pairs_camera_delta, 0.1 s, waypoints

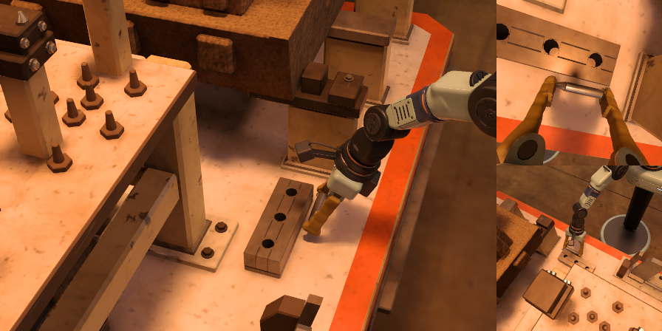R 120 69 1254, -36 59 73, 33 -65 69, 74. Camera 934, -3 -74 -68

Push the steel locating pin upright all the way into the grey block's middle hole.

position x=+5 y=-4 z=-6 rotation rx=-0.2 ry=-0.7 rz=-0.2 grip=-12
